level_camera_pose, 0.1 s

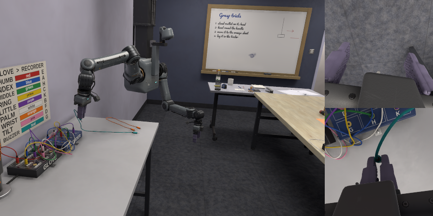R -428 458 1304, -18 98 4, 24 0 97, 10. L 322 821 1898, 0 100 0, -42 0 -91, 94. Base. Camera 1436, 1 29 96, 100 -5 0
R393614576482598504524500597010 L580705724500600500458500409094 B500500500

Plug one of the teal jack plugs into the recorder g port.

R384618570468594506519500598000
